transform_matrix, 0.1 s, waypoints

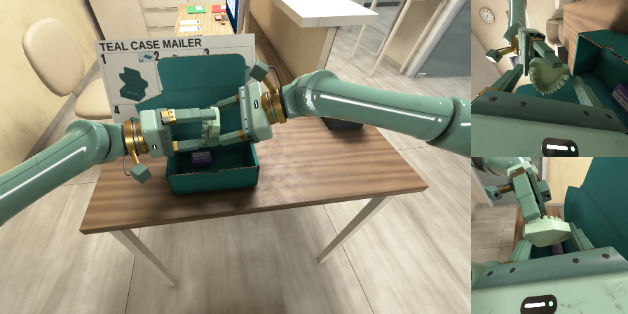R 544 -10 175, 19 90 -39, 95 -6 31, 69. L 532 3 174, 17 -98 -11, 31 16 -94, 100. Base. Head -8 48. Camera 192 -11 461, 66 -9 -74, -14 -99 0
right matrix: -0.252 0.949 0.188 0.544 0.430 -0.064 0.900 -0.010 0.867 0.308 -0.392 0.175; gripper: 0.069
left matrix: -0.936 0.309 0.171 0.532 -0.125 0.161 -0.979 0.003 -0.330 -0.937 -0.112 0.174; gripper: 0.100
base: 0.000 0.000 0.000
head: -0.138 0.838

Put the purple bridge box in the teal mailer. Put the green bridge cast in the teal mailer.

right matrix: -0.252 0.949 0.188 0.544 0.430 -0.065 0.901 -0.010 0.867 0.308 -0.392 0.175; gripper: 0.060
left matrix: -0.935 0.309 0.173 0.533 -0.127 0.163 -0.979 -0.003 -0.331 -0.937 -0.113 0.174
head: -0.135 0.838
